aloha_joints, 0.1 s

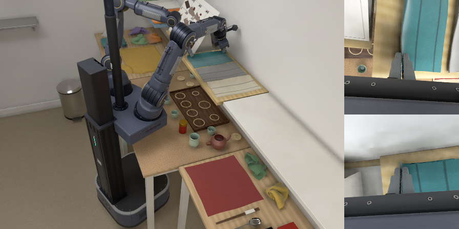R joints -19 18 -12 82 -17 54 36, 576 -214 1226, 49 7 -87, -36 -89 -27, 2. L joints -39 24 16 92 -23 53 44, 391 -130 1225, 30 -38 -87, -36 -89 27, 2. Torso joints 594. Base. Camera -660 -1100 1993, 52 55 -65, 74 -67 3
[-0.684, 0.426, 0.281, 1.604, -0.407, 0.926, 0.765, 0.02, -0.327, 0.319, -0.209, 1.428, -0.304, 0.939, 0.620, 0.02, 0.594, 0.000, 0.000, 0.000]

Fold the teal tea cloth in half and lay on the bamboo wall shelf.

[-0.682, 0.425, 0.279, 1.609, -0.410, 0.926, 0.763, 0.00, -0.329, 0.319, -0.209, 1.438, -0.305, 0.925, 0.627, 0.00, 0.594, 0.000, 0.000, 0.000]
